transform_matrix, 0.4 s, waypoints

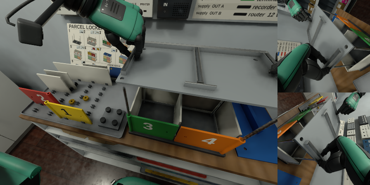R 416 -214 318, 49 1 -87, 0 100 0, 1, tips 17 34 124, 18 56 126, 6 45 63, -10 43 56, -22 42 51. L 415 119 318, 49 1 -87, -1 100 0, 1, tips 17 -34 124, 18 -56 126, 6 -45 63, -10 -43 56, -22 -42 51. Base. Head 15 40. Camera 143 23 478, 64 20 -74, 26 -96 -4
right matrix: -0.871 -0.004 0.491 0.416 -0.002 1.000 0.005 -0.214 -0.491 0.004 -0.871 0.318; gripper: 0.001; thumb: 0.017 0.034 0.124; index: 0.018 0.056 0.126; middle: 0.006 0.045 0.063; ring: -0.010 0.043 0.056; little: -0.022 0.042 0.051
left matrix: -0.872 -0.010 0.489 0.415 -0.007 1.000 0.009 0.119 -0.489 0.004 -0.872 0.318; gripper: 0.001; thumb: 0.017 -0.034 0.124; index: 0.018 -0.056 0.126; middle: 0.006 -0.045 0.063; ring: -0.010 -0.043 0.056; little: -0.022 -0.042 0.051
base: 0.000 0.000 0.000
head: 0.269 0.698

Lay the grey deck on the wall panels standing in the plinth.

right matrix: -0.871 -0.005 0.492 0.416 -0.002 1.000 0.007 -0.214 -0.492 0.005 -0.871 0.308; gripper: 0.000; thumb: 0.020 0.056 0.115; index: 0.020 0.033 0.115; ring: -0.010 0.044 0.055; little: -0.021 0.042 0.051
left matrix: -0.872 -0.011 0.489 0.415 -0.006 1.000 0.011 0.119 -0.489 0.006 -0.872 0.309; gripper: 0.000; thumb: 0.020 -0.056 0.115; index: 0.020 -0.032 0.115; little: -0.022 -0.041 0.051
